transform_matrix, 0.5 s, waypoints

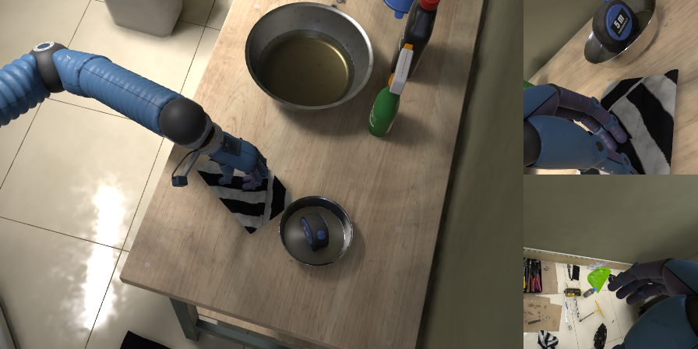R 688 103 1106, 0 0 -100, 100 0 0, 116, tips 15 -27 139, 23 111 142, 6 111 142, -11 112 137. L 274 934 896, 0 -1 -100, -54 -84 1, 35, tips 15 -15 144, 23 -65 142, 6 -65 142, -10 -66 138. Camera 746 693 2107, -35 22 -91, 47 88 4
right matrix: -0.001 1.000 -0.003 0.688 1.000 0.001 -0.002 0.103 -0.002 -0.003 -1.000 1.106; gripper: 0.116; thumb: 0.015 -0.027 0.139; index: 0.023 0.111 0.142; middle: 0.006 0.111 0.142; ring: -0.011 0.112 0.137
left matrix: 0.843 -0.538 -0.003 0.274 -0.538 -0.843 -0.011 0.934 0.003 0.010 -1.000 0.896; gripper: 0.035; thumb: 0.015 -0.015 0.144; index: 0.023 -0.065 0.142; middle: 0.006 -0.065 0.142; ring: -0.010 -0.066 0.138

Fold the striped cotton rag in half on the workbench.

right matrix: -0.001 1.000 -0.003 0.688 1.000 0.001 -0.003 0.102 -0.003 -0.003 -1.000 1.106; ring: -0.011 0.111 0.137
left matrix: 0.843 -0.537 0.002 0.277 -0.537 -0.843 0.004 0.939 0.000 -0.004 -1.000 0.895; gripper: 0.052; thumb: 0.015 -0.004 0.143; index: 0.023 -0.072 0.142; middle: 0.006 -0.072 0.142; ring: -0.010 -0.073 0.138
